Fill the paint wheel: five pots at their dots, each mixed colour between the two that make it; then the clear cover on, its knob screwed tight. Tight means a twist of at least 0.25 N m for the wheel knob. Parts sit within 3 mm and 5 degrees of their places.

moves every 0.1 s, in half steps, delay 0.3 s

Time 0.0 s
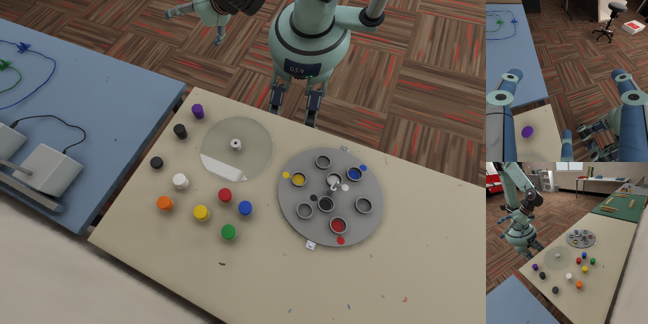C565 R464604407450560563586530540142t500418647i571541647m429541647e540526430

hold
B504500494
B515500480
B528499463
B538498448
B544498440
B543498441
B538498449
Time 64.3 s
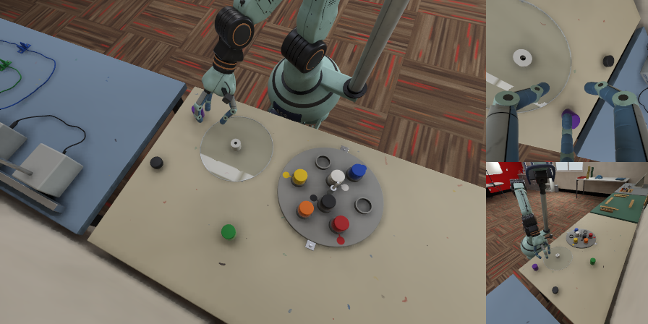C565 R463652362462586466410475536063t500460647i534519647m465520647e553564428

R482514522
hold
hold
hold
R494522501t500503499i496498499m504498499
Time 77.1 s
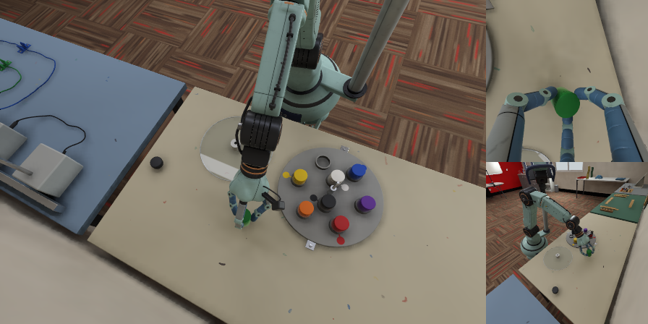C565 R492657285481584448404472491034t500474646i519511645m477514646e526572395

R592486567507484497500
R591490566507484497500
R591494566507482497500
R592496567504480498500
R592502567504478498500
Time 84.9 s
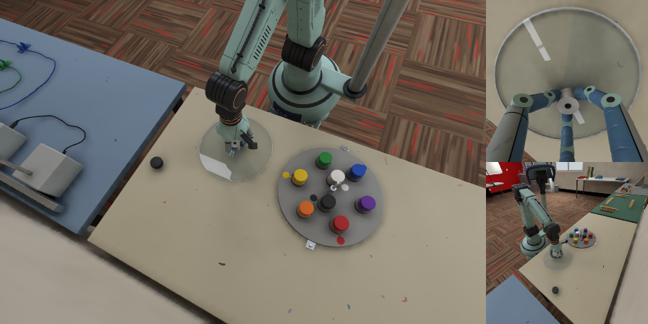C565 R482671345499600500401499484024t500481646i519510646m483511646e527568407

R551426470500478500500i479490488
R567432457500464500500
R579442450500454500500
R587450446501444498500
R590458446501442498500
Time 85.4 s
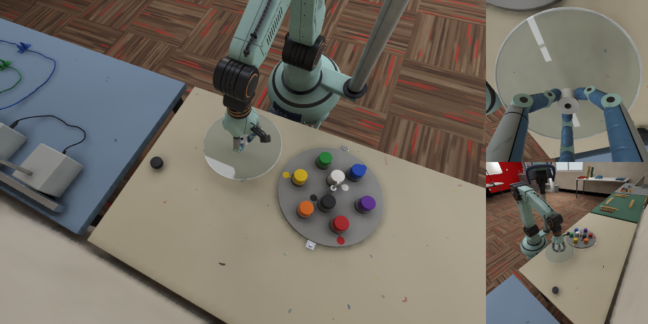C565 R491657340499600500404498472024t500481646i518511646m482510646e530566412

R591462444500440497500
R591464444500440497500i480490489m521488487
R595466442500440497500
R596472440500442497500
R596476440498444499500
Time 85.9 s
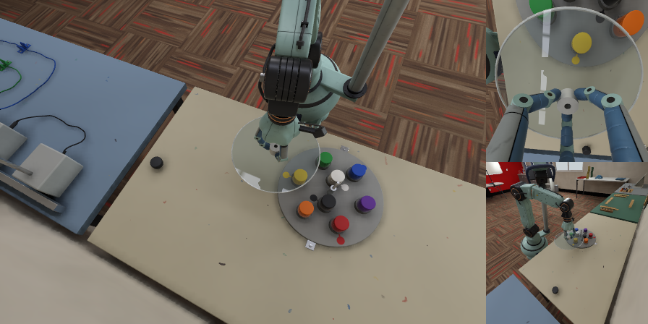C565 R515644325499600500431499427024t500481646i518511645m482510646e530566410

R595482442498448499500
R592498445501460498500
R582512450501472498500
R559528465498482499500m522489487
R530534482498492499500
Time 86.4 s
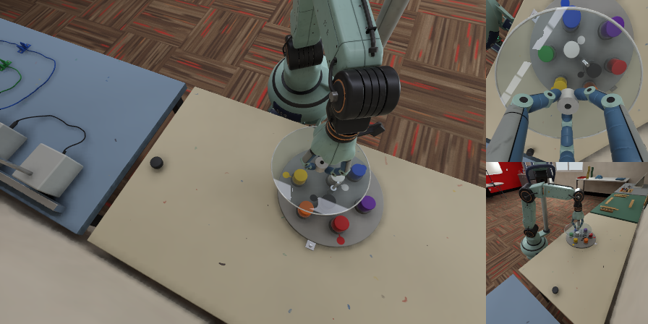C565 R541637310499600499476499403024t500481646i518511645m482510646e532570398

R512524494
hold
R499500502498500499500
hold
Ri479491490m522489488
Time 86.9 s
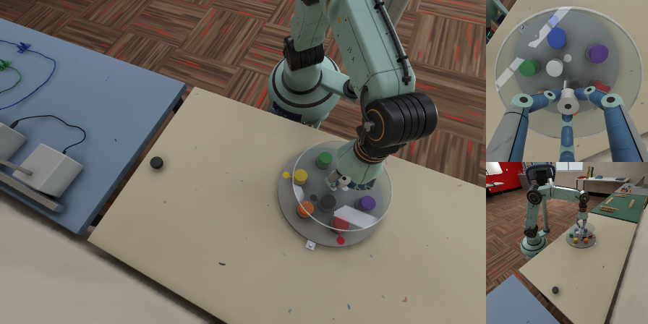C565 R552644303499600500487499401024t500482646i518511645m482511646e536574388

hold
R499502502
R498506506
R498508506502500501500
R498508503
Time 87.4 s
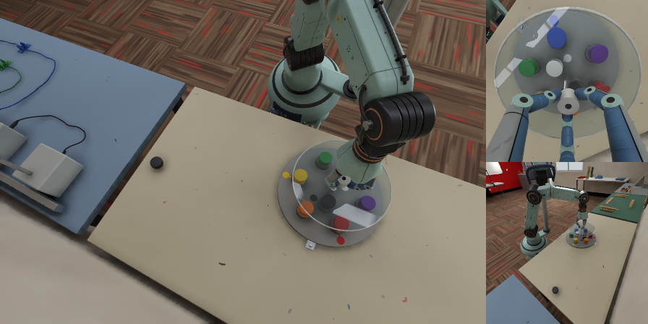C565 R551644303499600499487499401024t500482646i518511646m482511646e536573389

R500510500
R500510500
R502510501
R500510500
R500508500i478491489
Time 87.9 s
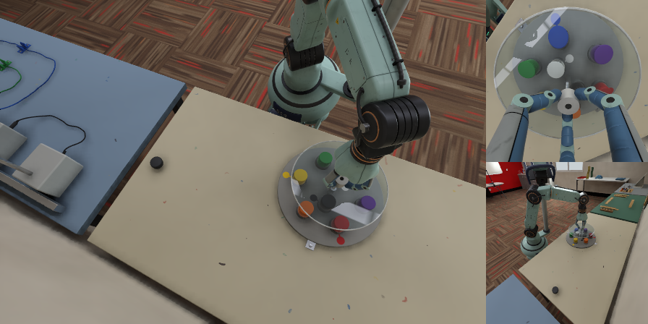C565 R551647304499600500487500401024t500482646i518511646m482511646e536573389

R500508500
R500510500
R500510500
R500510500
R500510500
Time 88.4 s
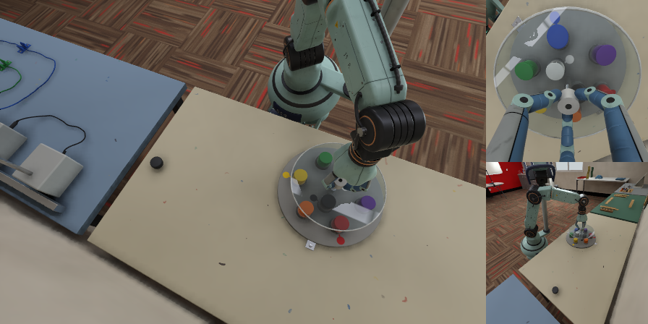C565 R551649304499600500487500401024t500482646i518512646m482511646e536573388

R500510500
R500510500
R500508500
R500508500
R500510500
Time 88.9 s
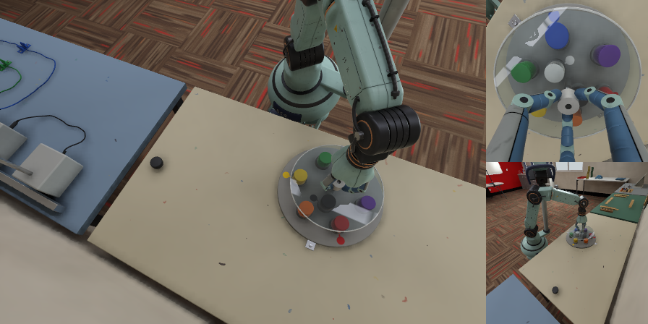C565 R551652304499600500487500401024t500482646i518512646m482511646e536574388

R500510500
R500510500t499515493i478492489
R500510500
R500508500
R500508500t499515493m523490487
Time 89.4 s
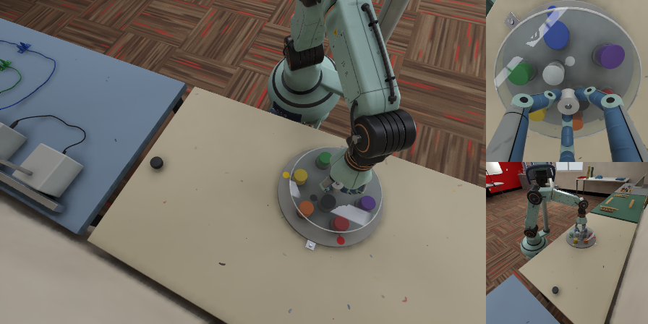C565 R551655304499600500487500401024t500482646i518512646m482511647e536574387

R500510500
R500508500t500508497i489496496m512494495
Rt500499500i499500500m500499500
Rt500498500i502501500m498501500
Rt500496500i503502500m497502500
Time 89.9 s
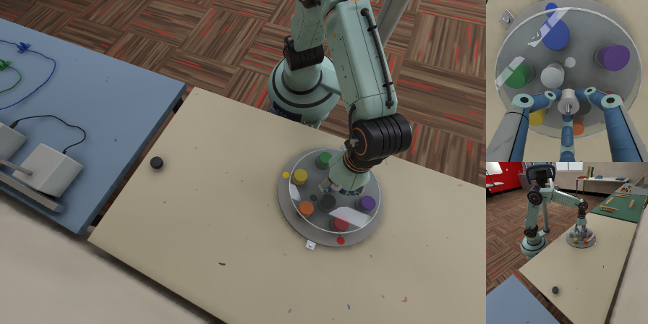C565 R551658304499600500487499401024t500482646i518512646m482512647e536574387

Rt500489500i509505500m492505500
Rt500487500i511505500m491505499
Rt500491500i507502500m493503499
Rm497501500
hold
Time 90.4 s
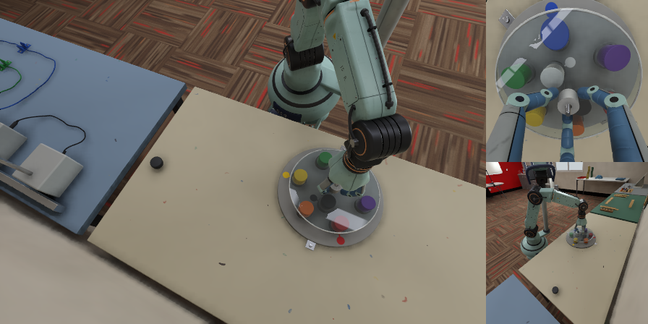C565 R551658304499600500487499401040t500474646i524516646m476515647e536574387

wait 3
R494474501
R486448502500504500500
R460444508500510500500
R432458513500516500500
R404476518500522500500
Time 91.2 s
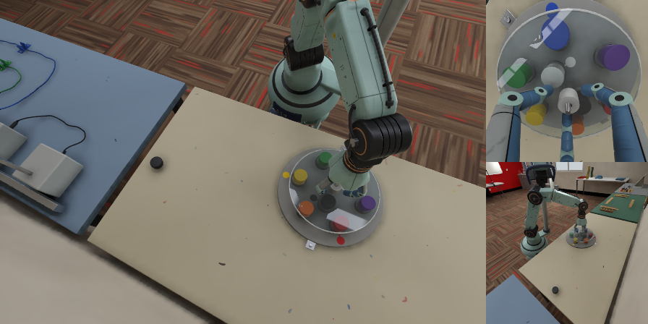C565 R551656304499600500488500401050t500468646i529517646m471517647e536574387

R389496522500524500500t500499500
R383508523502518501500
R381512524t500497500i502501500m498501500
R383516523500494500500
R386518523500482500500t500496500i503502500m497502500
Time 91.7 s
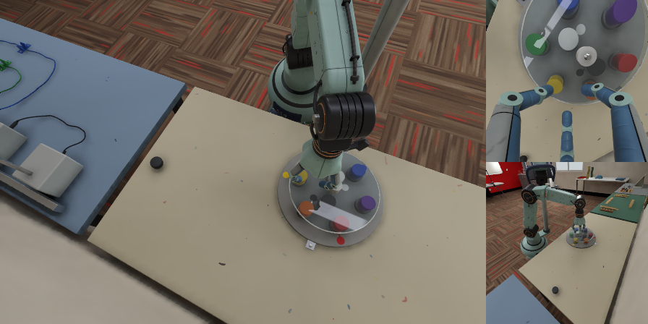C565 R531647308500600499472499404050t500467646i529517646m471517647e531571394

R383520523502470501500
R383522523500464503500t500497500i503502500m497502500
R381522524499462502500
R383520523500462500500t500498500i502501500m497501500
R385522522502460501500
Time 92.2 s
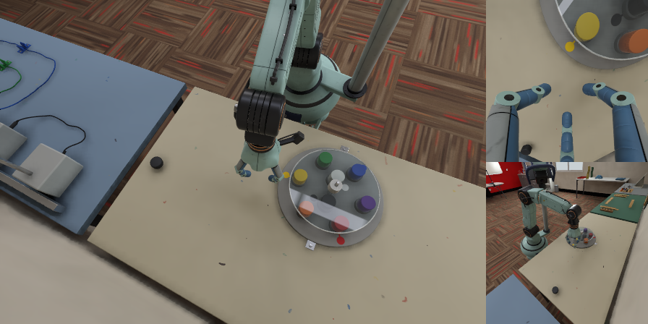C565 R499651315500600500480500402057t500463646i532518646m469518647e525572395

R383522523500460503500m499500500
R383522523499458502500
R383520523499460502500
R381520524500464503500
R383520523500472503500
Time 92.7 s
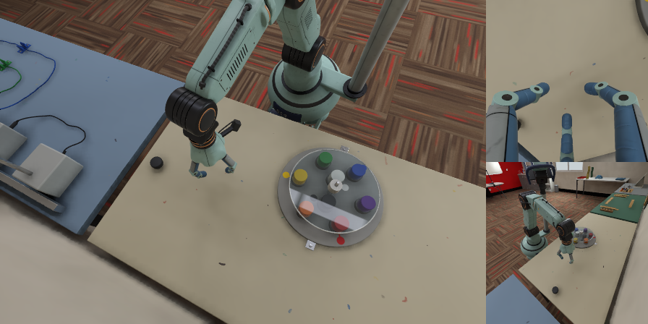C565 R466657321501600500517500401063t500460646i534520646m465520647e515577390

R385518522
R390516521500498500500
R410512517500506500500
R435508513500508503500
R467504506
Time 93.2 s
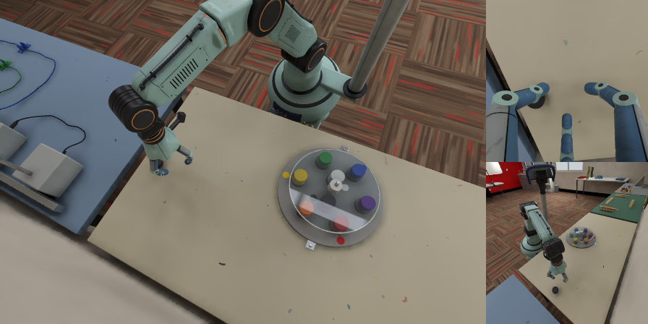C565 R434662328500600500543500410063t500460646i534520646m465520647e498588385

R489502502
hold
hold
R503518500500502500500m501500500
R504534501t500503500i495497499m506497499
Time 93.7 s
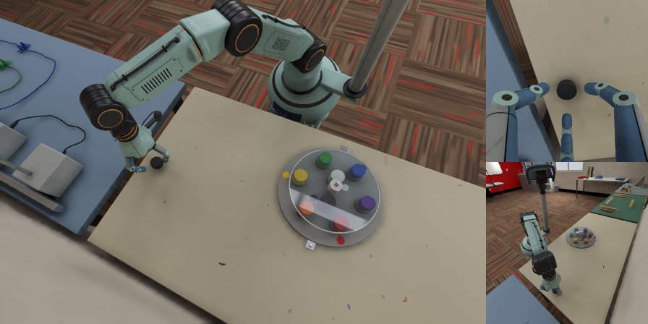C565 R419663331500600500540500408063t500460646i534520646m465520647e488597383

R504538501t500504500i496498500m505498500
R503532500t500504500m503498500
R500518500t500503500i496498500m505497499
Rt500509498i488493497m512493496
Rt500502500i497498499m503498499
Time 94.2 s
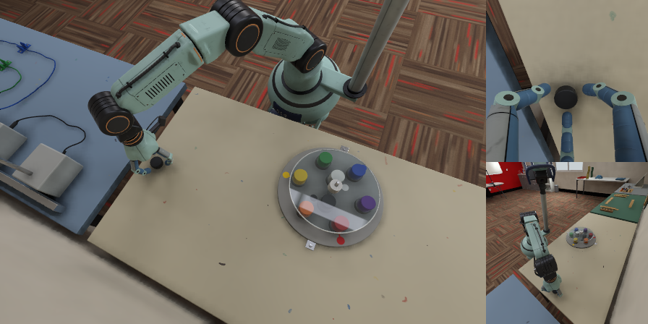C565 R420670331500600500539500408056t500463646i531518646m470518647e489597383

Rt500503501i498498501m502499501
Rt500502501i499499502m500500502
Ri498499501
Rt500505500i496498500m503498500
Ri496498500m504498500
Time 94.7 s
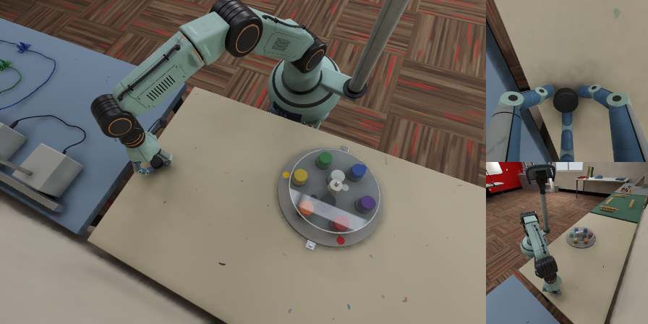C565 R420672331500600500539500408043t500469646i525514646m476514646e488598382

Rt500504500i496498500
Rt500505500i496498500m501499500
Rt500502499i497498499m503498499
Rt500508497i490494495m511494495
Rt500513494i483490491m517490491
Rt500510496i487492494m513492494
hold
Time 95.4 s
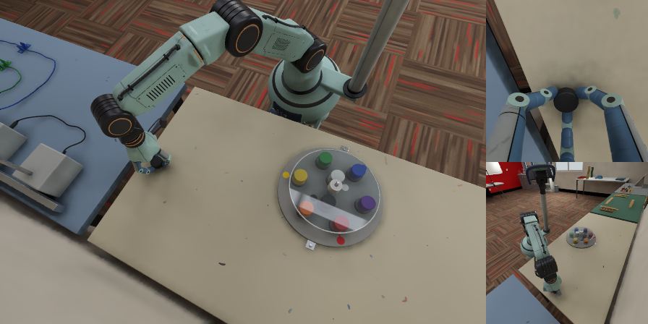C565 R420671331500600500539500408033t500475647i520512647m479513647e488598382

Ri488493494
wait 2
R511480498498498499500
R526462494498496499500
R558454487500490500500
R587456480500482500500
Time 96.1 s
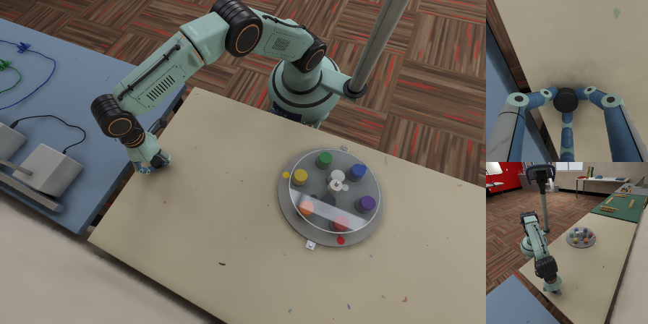C565 R420671331500600500539500408030t500475646i519511646m480512646e488598382

R604460478500468500500t500511496i488492494m513492494
R611466478500456500500t500512495i486491493m514491493
R612470476501440498500t500514494i484490491m516490492
R612472476501428498500i483489491m517489491
R613474474501418498500
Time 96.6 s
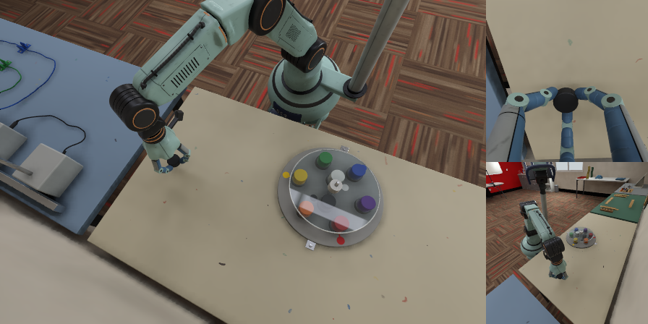C565 R441660326500600500557500418030t500475646i519511646m480512646e501586385

R615476476500414497500
R615478476500412497500
R612478476500412497500
R613478474501410498500
R615478476501408498500
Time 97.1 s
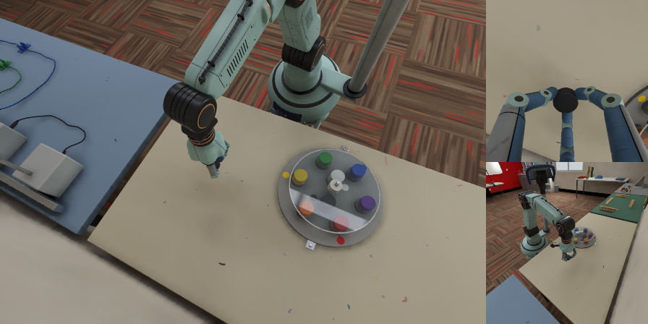C565 R472653320500600500597500476030t500476646i519511646m480512646e517576391

R615480476498408499500
R612482476500410497500
R612482476500412497500
R613484474500416497500
R616486474500424497500
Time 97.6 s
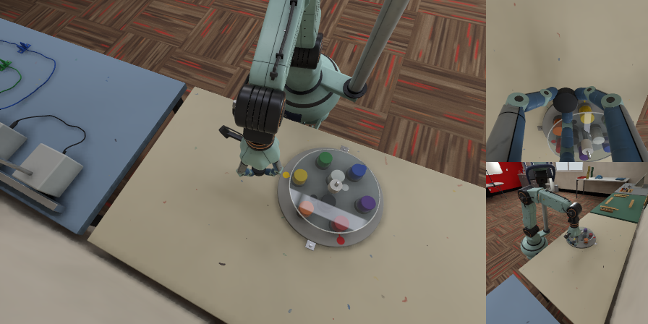C565 R504647313499600500580501559030t500476646i518511646m480512646e526572396

R613488474501436498500
R612492476501452498500
R608498475500466497500
R581510481500478497500
R555516487500486497500
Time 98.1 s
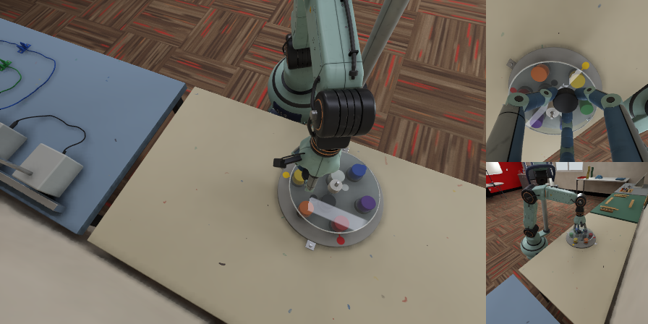C565 R535643307499600501522500598030t500475646i518511646m480512646e531572393

R529510493
hold
hold
hold
R498502499
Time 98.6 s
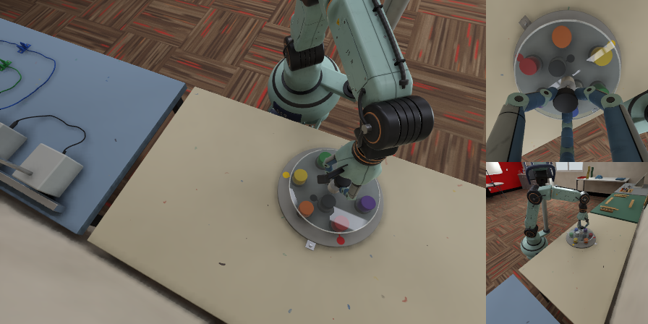C565 R552645303500600500506500600030t500475646i518511646m480512646e536574388

R499504502497500500500
R497506505t500515493i485489491m516488491
R495504507496500499500
R497504505494500501500
R498506503
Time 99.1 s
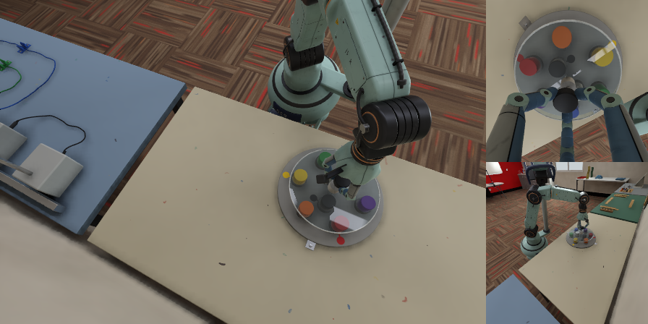C565 R551646303500600499506501600030t500475646i518511646m480512646e536574388

R500508500
R500510500
R500510500
R500510500
R500512500
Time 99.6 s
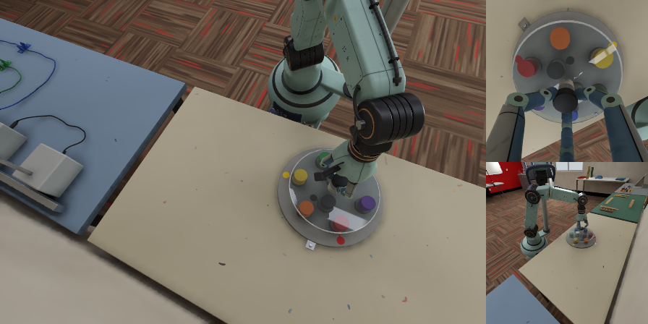C565 R551647304500600497506503600030t500475646i518511646m480511646e535572390

R500512500
R500510500
hold
R498502499
hold
